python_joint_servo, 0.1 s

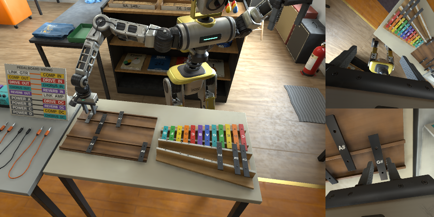R joints 69 125 -112 90 -75 51 -14, 57 -644 39, 0 0 -100, -48 -88 0, 32. L joints 147 21 -106 68 -42 115 -129, 385 122 537, 0 0 -100, 0 -100 0, 110. Torso joints 442. Base. Camera 944 -542 852, -67 24 -70, 34 94 0
right.servo_j([1.209, 2.181, -1.963, 1.574, -1.309, 0.895, -0.238])
right.gripper.move(0.032)
left.servo_j([2.557, 0.363, -1.842, 1.183, -0.739, 2.005, -2.259])
left.gripper.move(0.110)
torso.move(0.442)
base.move(0.000, 0.000, 0.000)

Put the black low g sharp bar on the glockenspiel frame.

right.servo_j([1.219, 2.169, -1.994, 1.564, -1.306, 0.872, -0.241])
left.servo_j([2.557, 0.362, -1.842, 1.182, -0.740, 2.006, -2.259])
